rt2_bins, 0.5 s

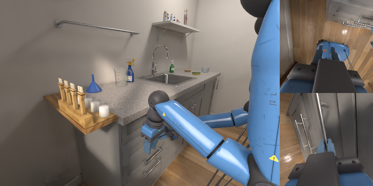R 483 -87 651, 73 29 -62, 65 1 76, 12. L 352 187 810, 13 0 -99, 1 -100 1, 27. Base. Camera 78 554 1199, 64 -70 -31, -73 -68 1

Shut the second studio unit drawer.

0 132 128 128 128 127 128 255 128 128 128 128 128 128 182 128 128 128
